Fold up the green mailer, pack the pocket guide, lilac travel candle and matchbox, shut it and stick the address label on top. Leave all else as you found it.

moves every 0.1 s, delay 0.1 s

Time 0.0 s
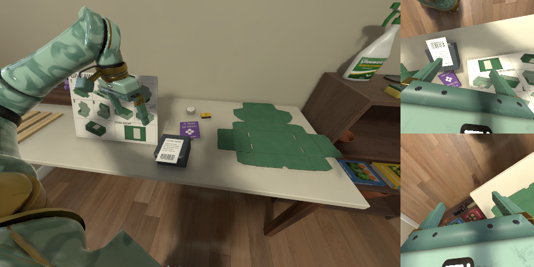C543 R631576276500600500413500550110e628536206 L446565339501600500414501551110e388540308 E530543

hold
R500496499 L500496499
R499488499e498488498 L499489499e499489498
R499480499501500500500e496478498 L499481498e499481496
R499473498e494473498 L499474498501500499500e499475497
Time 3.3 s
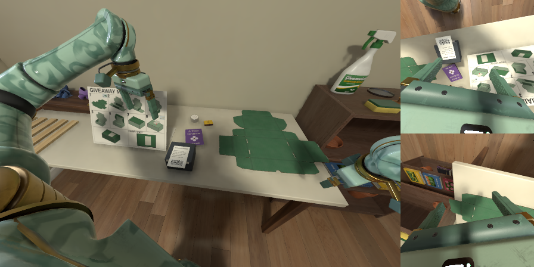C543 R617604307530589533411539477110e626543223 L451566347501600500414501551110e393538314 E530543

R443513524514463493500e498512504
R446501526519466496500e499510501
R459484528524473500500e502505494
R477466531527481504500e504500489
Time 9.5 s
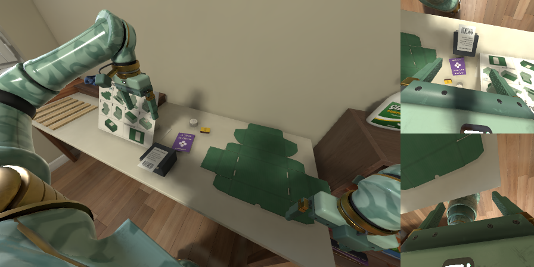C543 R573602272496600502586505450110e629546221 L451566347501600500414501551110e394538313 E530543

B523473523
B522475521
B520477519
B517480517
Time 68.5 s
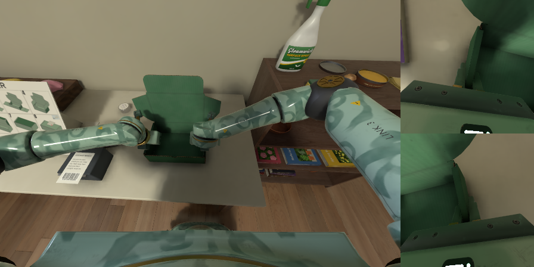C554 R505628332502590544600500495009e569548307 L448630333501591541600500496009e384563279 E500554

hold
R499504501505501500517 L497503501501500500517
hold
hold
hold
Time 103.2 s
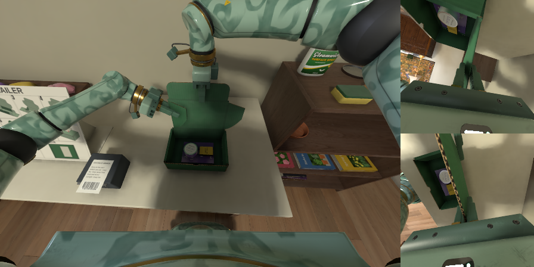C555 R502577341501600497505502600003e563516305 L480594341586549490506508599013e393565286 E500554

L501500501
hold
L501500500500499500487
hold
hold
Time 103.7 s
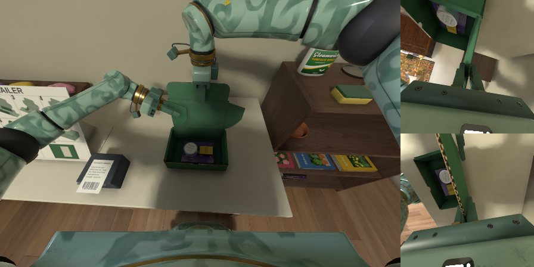C555 R502577342501600498505502600003e563516305 L481594341586549491506509599009e394565287 E500554

hold
L500500501500499500500
hold
hold
R499499498499499501527
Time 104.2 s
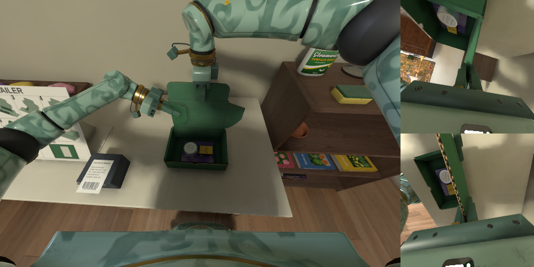C555 R502577342501600498505502600003e563516305 L481594341586549490507507599008e394565287 E500554

hold
hold
hold
R513499499500500502500
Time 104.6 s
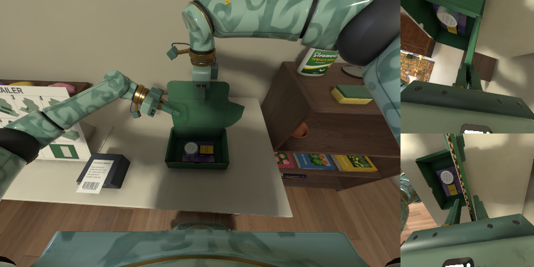C555 R501576341500600497504503600030e563516305 L481594342587549491506508599007e394565287 E500554

R535498498500501506500
R551496497500501509500
R556496497500501509503
R552496499500501512493
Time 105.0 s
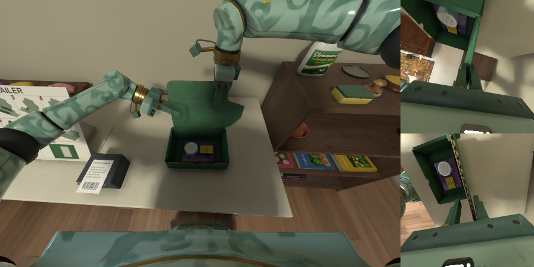C555 R514576341492600498505503600030e580516303 L481594342587549491506508600007e394565287 E500554

R547497505500501519500
R542501511500501526487
R532504515500501530500
R520510515500502533494
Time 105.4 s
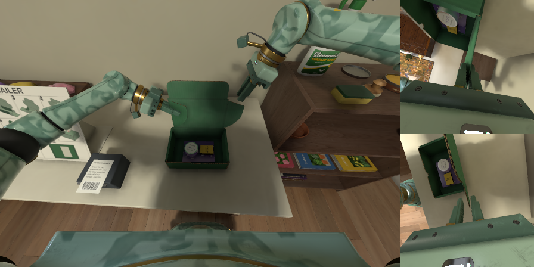C555 R535575343466594499505504600018e605525293 L481594342587549491506508600007e393565287 E500554

R510518511501502534500
R502526504501502530500
R496532499501502522500
R493529493501501515500
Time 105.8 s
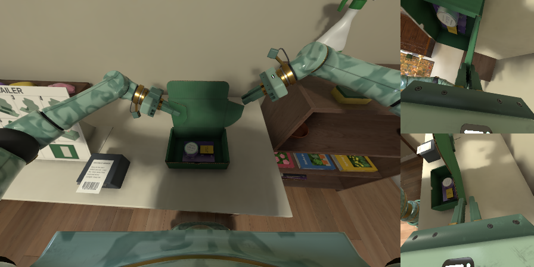C555 R541584347424565501506505600012e616543284 L481594342587549491506508600007e393565287 E500554

R494520486501501511500
R495511481500501509506
R495504480500500507500
R492502481500500504507e508502490
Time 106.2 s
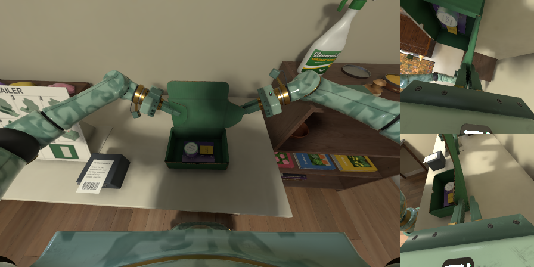C555 R539592342415552503507505600017e620553279 L481594342586549490507508599007e393565287 E500554

R488501484
R484501487500499500515
R480500491
R478500495500499500511
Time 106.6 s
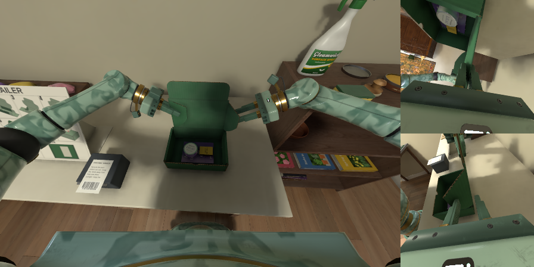C555 R535592336413550503507505600035e622554276 L481594341586549489508508599007e394565287 E500554

R478499499500500500500
R480499501
R482499502
R484499503500500500492
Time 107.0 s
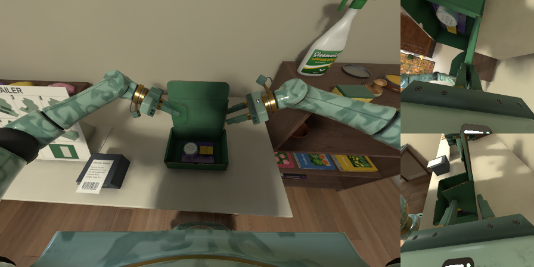C555 R527592336413550503506505600045e619555279 L481594342587549490507508599007e394565287 E500554

R485499504
R488500506500500500485
R490500507
R491501507500500500490
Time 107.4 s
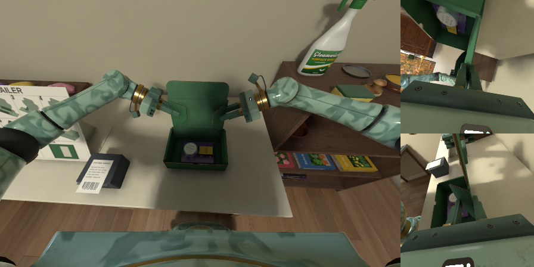C555 R521592338413550503506505600025e615555283 L480594341586549490507508599007e394565287 E500554

R494501506500500500488
R497500503500500500490
R501500497
R504499493501501500507
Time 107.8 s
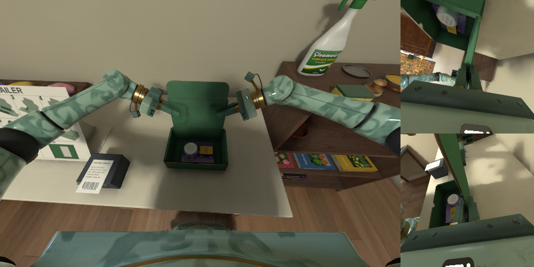C555 R519592340413550502505506600008e613556285 L480594342586549490507508599007e394565287 E500554

R508499491
R512499491500501499513
R516499491
R521499493500500500510
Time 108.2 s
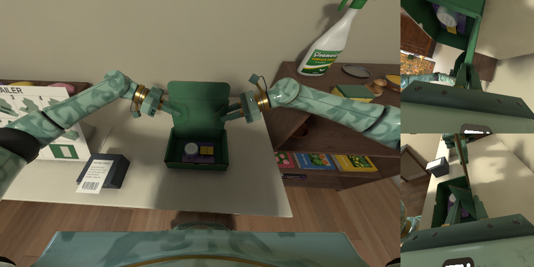C555 R522592337414550503506505600029e616556282 L481594341586549490507508599008e394565287 E500554

R527501496
R530495497500500497494
R532483496499499491500
R524472501499499485492e506467501
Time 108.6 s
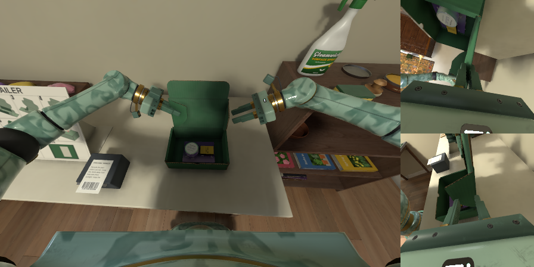C555 R534590335415553503507506600034e621554276 L481594342587549491506508599007e393565287 E500554

R512467511500499480500 L500499499
R497467520501499478494
R484467526501499478500
R475469527501499479495
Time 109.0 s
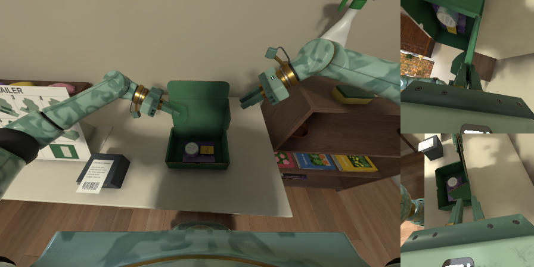C555 R537577340433574502506503600020e620540281 L481594342587549491506508600007e393565287 E500554

R470473525502500481500
R463479521502500483500
R457486516501500487500
R453492510501500490500
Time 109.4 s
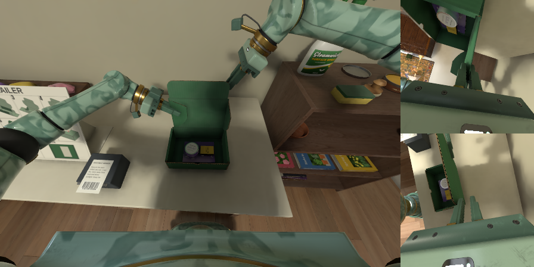C555 R522567350455589502506501600015e601525296 L481594342587549491506508600007e393565287 E500554

R452497505501500492500
R454499502500500494503
R457499502500500495500
R467499501501500496500
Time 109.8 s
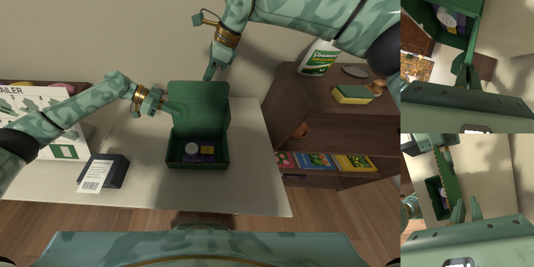C555 R505566353464593502506501600016e579520304 L481594342587549491506508600007e394565287 E500554

R483499499501500498496
R495499499
hold
hold
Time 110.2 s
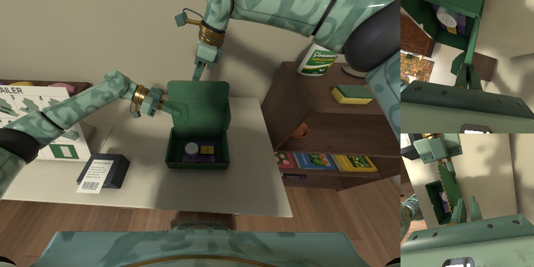C555 R496565353468595502506500600014e569519306 L481594342587549491506508600007e393565287 E500554

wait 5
R500499499
hold
hold
hold
R500497494500498500500
R499495488500497499506
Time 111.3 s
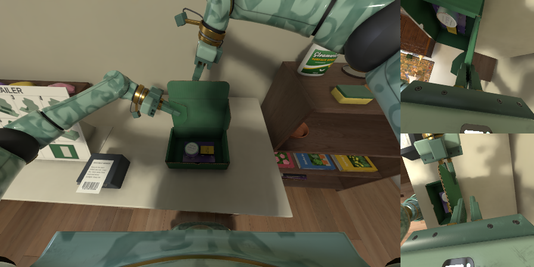C555 R496565353467595502506500600014e569519306 L481594342587549491506508600007e394565287 E500554

R499495483500497498500
R500497480500499496500
R500501478500500494500
R500506478499500492505
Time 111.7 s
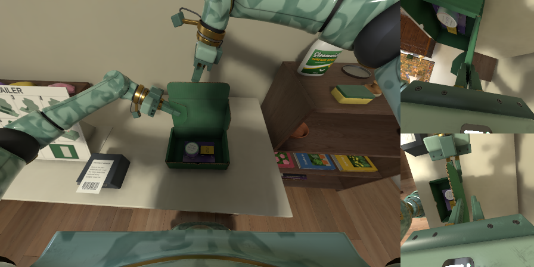C555 R496564348469595501502500600019e571516305 L481594342587549491506508600007e394565287 E500554

R500511482498500490500
R500515487499500490516
R500520491499500489500 L498499500498497500500
R500522494499500489508 L496498499498496500515
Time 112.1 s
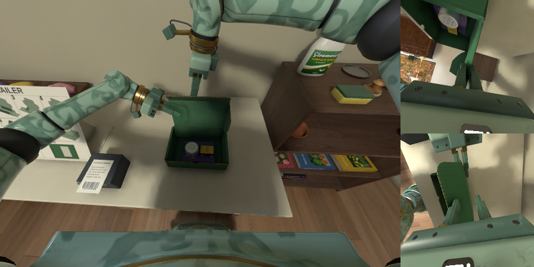C555 R495567341481598501503499600036e568514304 L481594341586549490507507600008e394565287 E500554

R500522497499500489500 L492498496499497501507
R501519499500500491500 L489499494499498501512
R501512500500500494500 L487500493499499500500
R501506501 L483499495499500500519
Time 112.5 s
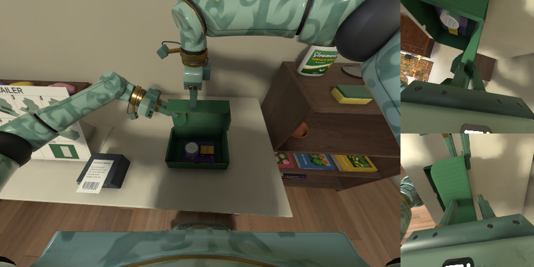C554 R495576339498600500503500600047e560514305 L479594340586550493504508600021e391565284 E500554

L477498498
R501503500501500500503 L471499500500500500483e487493490
L465505498
R501502501500500500496 L464511498501500500486
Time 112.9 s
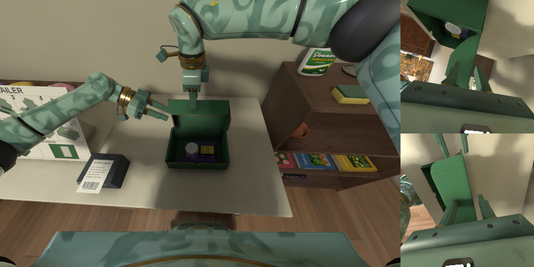C555 R495576339500600500503500600047e559514305 L471593339586550493504508600035e385563280 E500554

L481522509503500501500
L502531520505500502492
L520532522505501502500
L528529516504500502500
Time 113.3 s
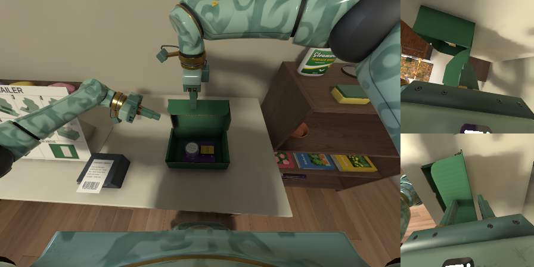C554 R495576339500600499503501600046e559514305 L460602342586551495503504600000e386566279 E500554

L535526508503500502500
L537523502e520512510
L534521499e517510507
L528518497e514510504
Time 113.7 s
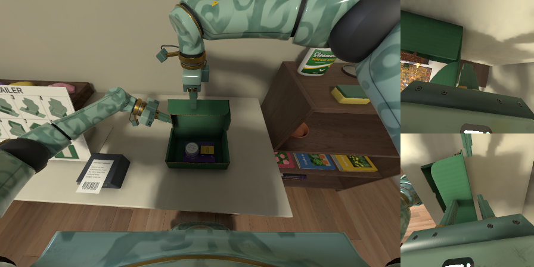C555 R495576339500600499503501600046e559514305 L473614346585552496504500600000e396572285 E500554

L517511498e509506502
L507505500
hold
hold
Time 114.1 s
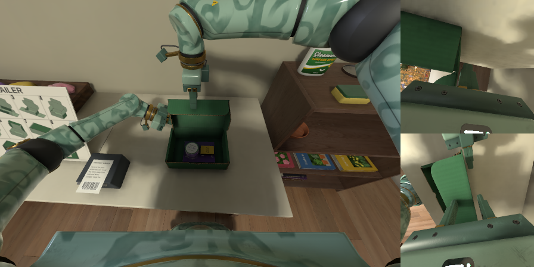C555 R495576339500600499503501600046e559514305 L481619346585553496504500600000e401575286 E500554

hold
R500505491 L503501498
R499508482501500500503 L505502496
R498511477 L504501496
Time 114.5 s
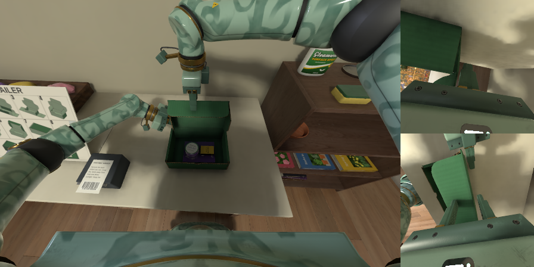C555 R495577337500600499503501600046e560514305 L482619346585553497504500600000e401575286 E500554

R498513476500500500494 L501500497
R498515476 L500500498
R498517477
R499519478501500500500
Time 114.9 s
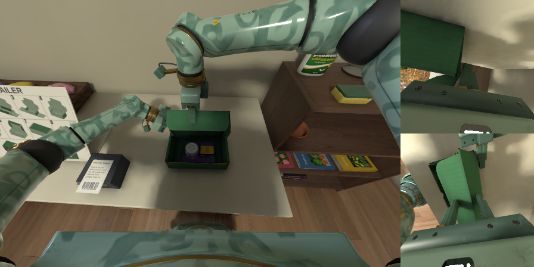C555 R494582327500600500503500600043e563515305 L483620345585553497504500600000e400575286 E500554

R499522478503500500507
R499524480507500499500
R499525482512500499503
R499525485516500499500
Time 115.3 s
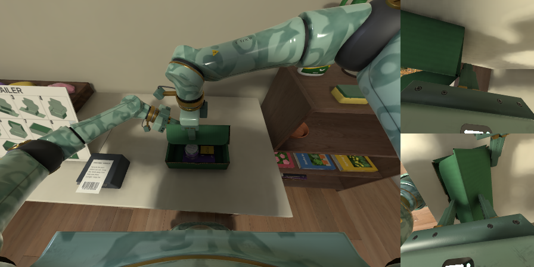C555 R494591317501600507503493600054e564518306 L483620344585553497504500600000e400575286 E500554

R500525486517500499500e487499500
R500523489517500499500e481497499
R500521491516500500500e479500499
R499518492514500500500e478504499
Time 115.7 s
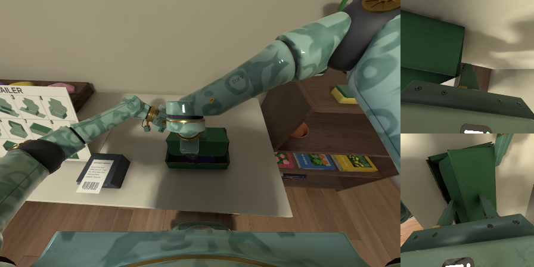C555 R494602311502595532503468595054e558518306 L483620345585553497504500600000e400576286 E500554

R500517492510500500497
R501514489495500500500
R501511486479500500519
R501509487472500501500
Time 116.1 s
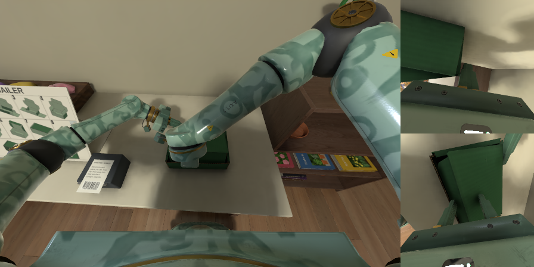C554 R494609307502594535503465594052e553521306 L483620345585553497504500600000e401576286 E500554

R501508489473500502519
R500509492481500501500
R500510496489500501500
R500508498495500500500
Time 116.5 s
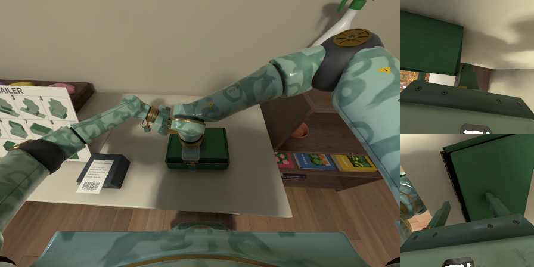C555 R494612304500600503503497600083e560529308 L483620344585553497504500600000e400576286 E500554

R500505499
hold
R500499499
R500494500 L500500502
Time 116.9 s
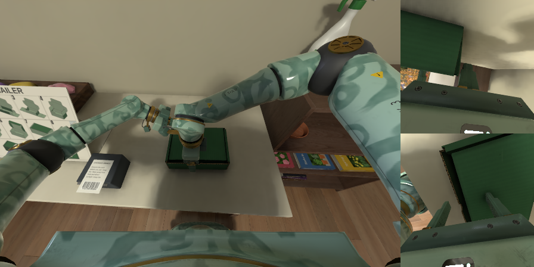C555 R494614304500600500503500600083e560532308 L483620345585553497504500600000e401576286 E500554

R500488500 L497498505
R500482500 L490494506
R500480499 L483490505
R499486499 L487492502
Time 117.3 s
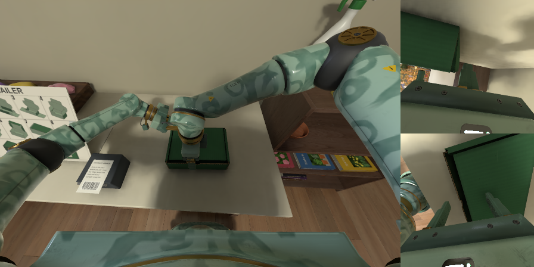C555 R494608304500600500503500600082e561529308 L480619347585553497504500600000e401575286 E500554

R499494499 L495496500
hold
hold
R514490505500500503496 L486491499
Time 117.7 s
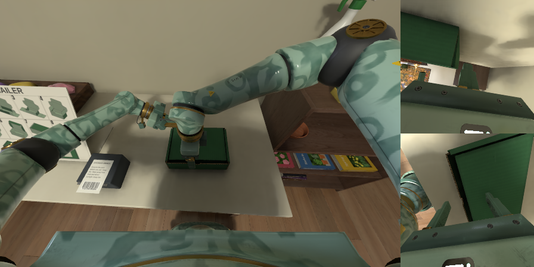C555 R493606304500600500503500600082e561526307 L477617347585553497504500600000e399574286 E500554

R530482511500500507490 L473482497500499502514
R545487517500499510500 L467478492501499509506
R553496520500499512494 L466478486501500517496
R557501522500500513500 L467479481500500523500
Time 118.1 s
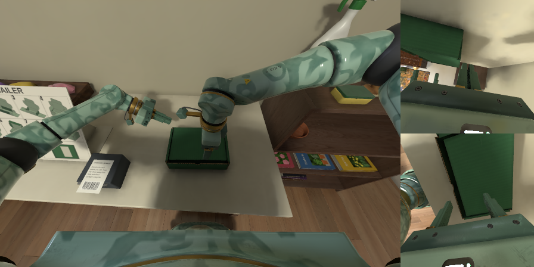C555 R508601309489599500502500600066e579524305 L466610345580560498503499600002e392569283 E500554

R557501523500500513494 L470480478500500526506
R557499524500500512500 L469480477500500528500
R551498522500500511500 L469481478500500526500
R533499513501500507500 L479487486500500517500
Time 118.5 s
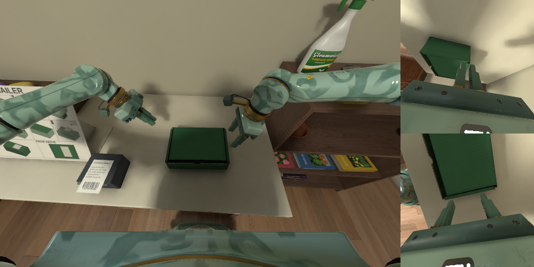C555 R532601319470595500502500600060e609530291 L452602336552585499502500600009e381554279 E500554

R513500504 L491494494499501507500
R501500500500500500500
hold
hold
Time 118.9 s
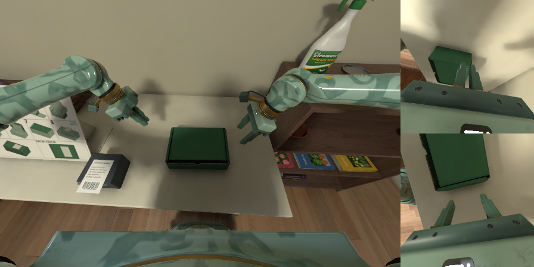C555 R539601322466594501502500600060e617532284 L449599333543590499503500600009e380549278 E500554

hold
hold
B494496500
B484490500
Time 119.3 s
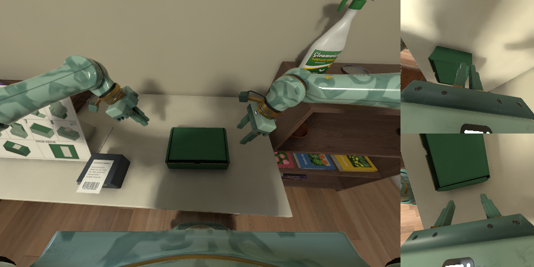C555 R538601321466594501502500600060e617532285 L449599333543590498503501600009e380549279 E500554

B473483500
B465478500
B460475500
B458473500
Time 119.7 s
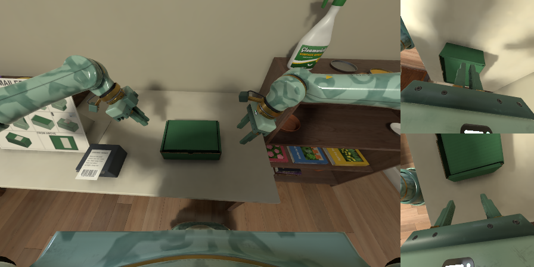C555 R538601322466594501502500600060e615532287 L449599333543590498503500600009e378549281 E500554

B461475500
B468480499
B476485499
B488492500
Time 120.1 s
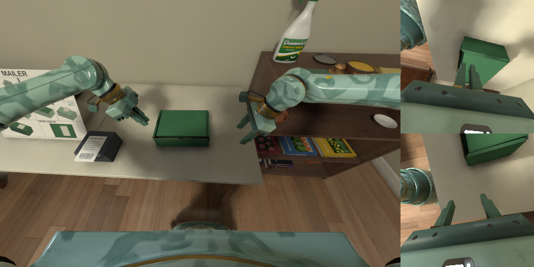C554 R538601322466594501502500600060e615532287 L449599334543590499503500600009e378549280 E500554

hold
hold
hold
hold
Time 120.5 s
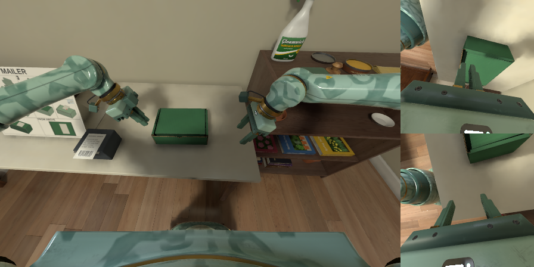C555 R538601321466594501502500600060e617532284 L449599333543590498503501600009e380549278 E500554

hold
hold
R500500500
hold
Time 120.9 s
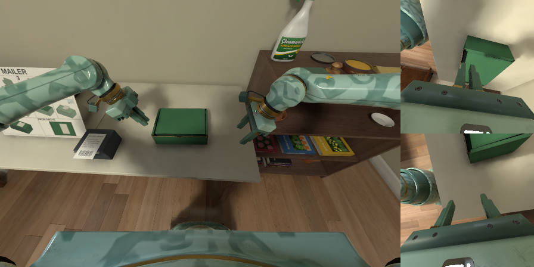C555 R538601322466594501502500600060e617532284 L449599333543590498503501600009e380549279 E500554

hold
L477496487506499504507
L454493475513498509513
L444493469516497511500
L444497470516497511506
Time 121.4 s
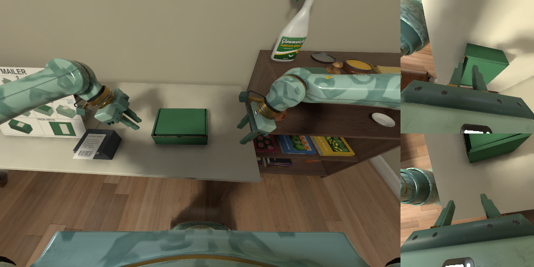C555 R538601321466594501502500600060e617532284 L439598328537593507502492600022e373547269 E500554

L445504472515498511500
L445509473515498511506
L447514472515497511500
L450517472515497511506
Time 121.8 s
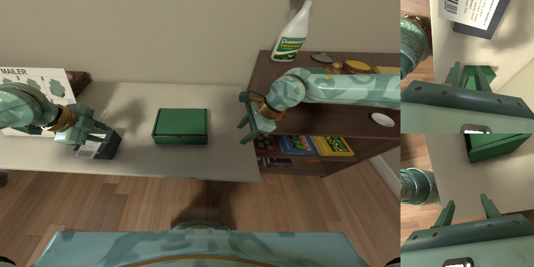C555 R538601322466594501502500600060e617532284 L415599316521593531501468595034e362539241 E500554

L452518474515497511500e502478446
L455517478514498510500e505483455
L471511486509499506500
L489506495
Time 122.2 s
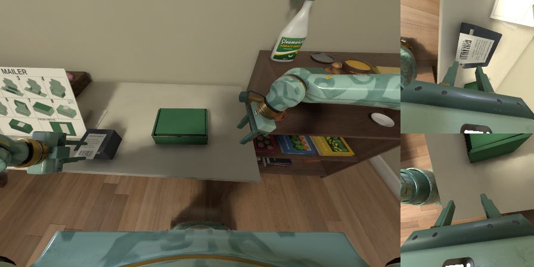C555 R538601322466594501502500600060e617532285 L394607306506586552504448585040e363530219 E500554

L498502500
hold
hold
hold
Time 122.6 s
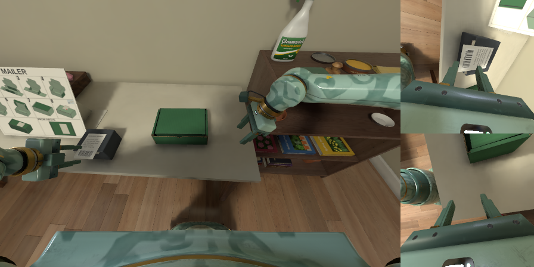C555 R538601322466594501502500600060e617532285 L392608304504584554505446584040e363529216 E500554

hold
hold
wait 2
L500511507
L499522513
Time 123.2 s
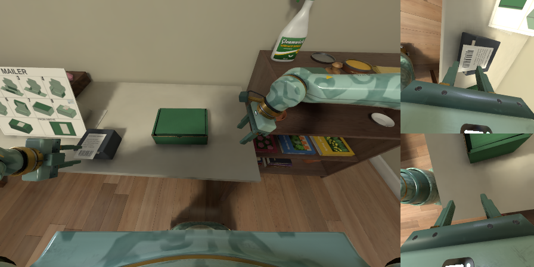C555 R538601322466594501502500600060e617532285 L392609305504584554505446584040e363529217 E500554

L499522514
L500514511
L501506505
L500501501501500501500
